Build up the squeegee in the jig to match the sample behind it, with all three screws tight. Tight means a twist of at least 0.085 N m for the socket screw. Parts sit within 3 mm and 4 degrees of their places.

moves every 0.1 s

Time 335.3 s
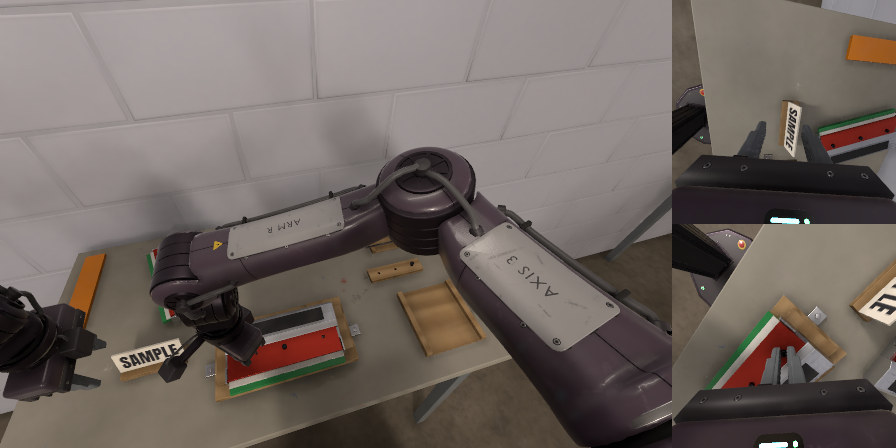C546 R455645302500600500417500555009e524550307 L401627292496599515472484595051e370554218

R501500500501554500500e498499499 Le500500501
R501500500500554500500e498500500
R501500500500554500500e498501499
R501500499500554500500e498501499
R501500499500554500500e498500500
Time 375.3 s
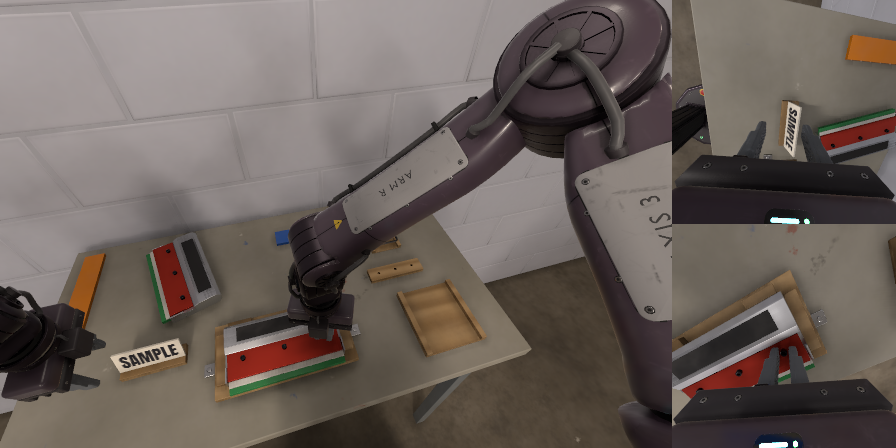C546 R494644312500600500599500489014e546519307 L401627292495599515472484595051e370554218

hold
hold
hold
hold
R501499499500504501500
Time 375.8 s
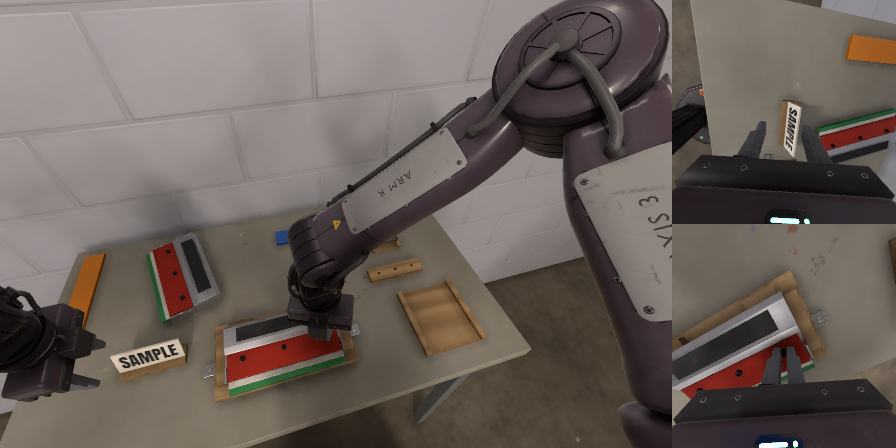C546 R494644312500600500599500488008e545519307 L401627292496599515472484595051e370554218

R501500499500523501500
R501500499500543500500
R501500499500552500500
R501500499500554500500
R501500499500554500500
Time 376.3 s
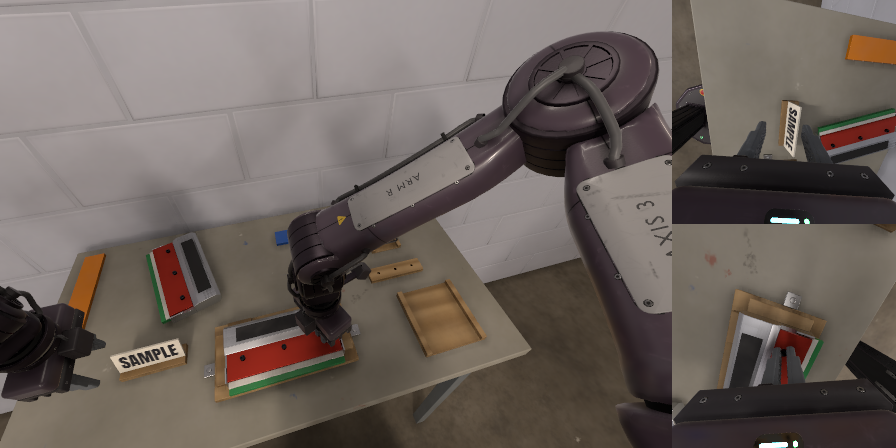C546 R494644312500600500556500417008e551526310 L401627292496599515472484595051e370554218

R501500499500554500500
R501500499500554500500
R501500499500554500500e508514504
R501500499500554500500
R501500499500554500500
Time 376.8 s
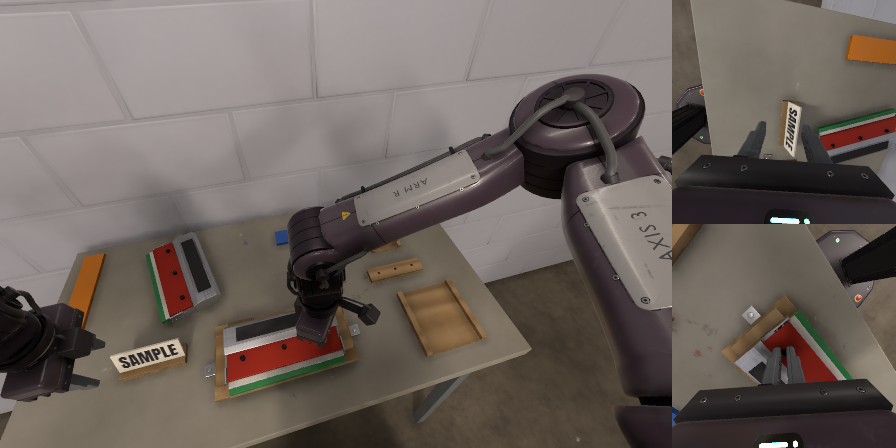C546 R494644312501600500468500405008e556534313 L401626292496599515472484595051e370554218

R501500499500554501500
R501500499500554500500
R501500499500554500500e504513502
R501500499500554500500
R501500499500554500500
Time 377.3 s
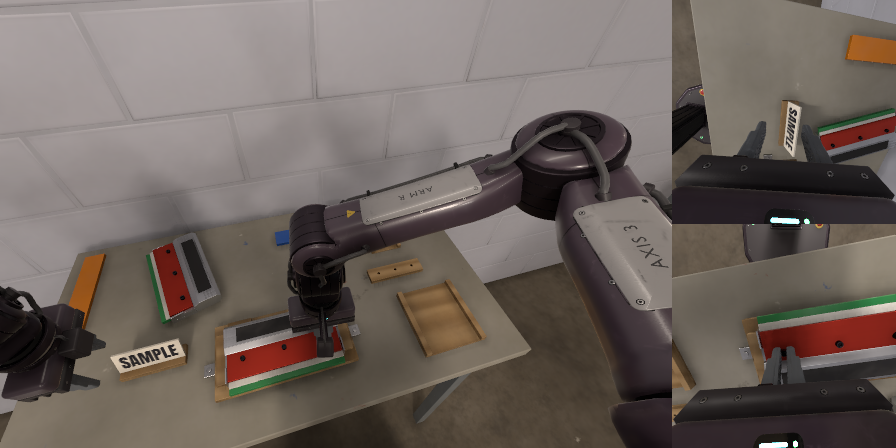C546 R494644313500600500401500489008e560543314 L401627292496599515472484595051e370554218

R501500499500554500500
R501500499500554500500e501512500
R501500499500554500500e499501500 Le500499503
R501500499500554500500e498500500
R501500499500554500500e497498500
